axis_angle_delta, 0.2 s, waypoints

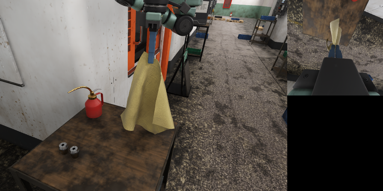R 454 -16 1239, 0 -1 -100, -98 -21 0, 2. Camera 958 143 1412, -81 -28 -51, -36 93 5

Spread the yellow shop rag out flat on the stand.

position: -0.8 5.7 -0.3; rotation: 0.02 0.01 1.00 18.5; gripper: 0.3
